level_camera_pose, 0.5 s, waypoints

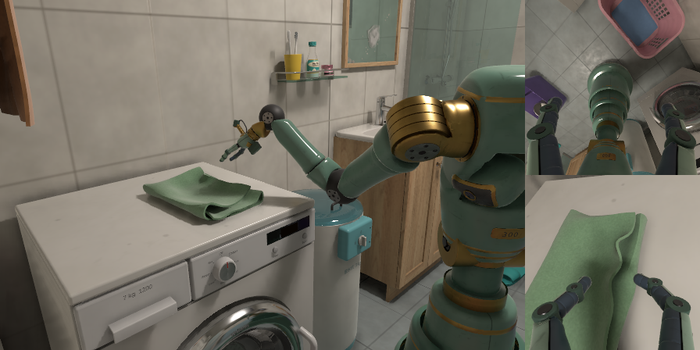R -104 256 970, -72 67 20, 44 21 87, 37, tips 0 -24 97, 0 24 97. L 415 182 324, 0 100 0, -100 0 7, 83, tips 0 50 96, 0 -49 97. Camera 1204, -1 30 95, 100 3 0
R474564492428567520544521587037t500500500i500500500 L604545331500600500400500507083t500500500i500500500

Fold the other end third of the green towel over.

R488569485418556509547557568037
